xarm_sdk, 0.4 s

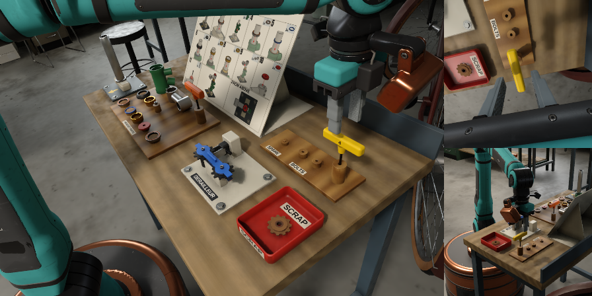R 699 -39 957, 1 -2 -100, 94 35 0, 40. Camera 444 -429 1291, 7 77 -64, 96 -22 -15
arm.set_servo_cartesian([698.9, -38.8, 956.8, 179.9, 1.0, 110.6])
arm.set_gripper_position(311)

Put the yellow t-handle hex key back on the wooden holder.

arm.set_servo_cartesian([698.8, -39.2, 1028.7, 179.9, 0.2, 110.6])
arm.set_gripper_position(620)
